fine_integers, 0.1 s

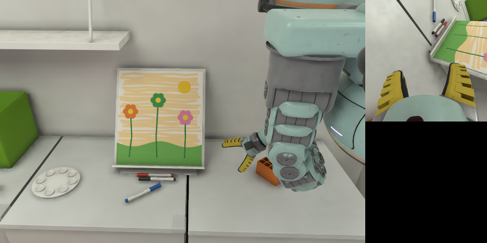R 303 -306 111, 72 -11 -68, 56 -48 68, 74. Camera 461 531 723, 2 -87 -49, -100 -3 0
30300,-30641,11060,21811,12226,8560,7350

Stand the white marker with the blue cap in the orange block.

32187,-30624,11260,20649,14239,8172,7211
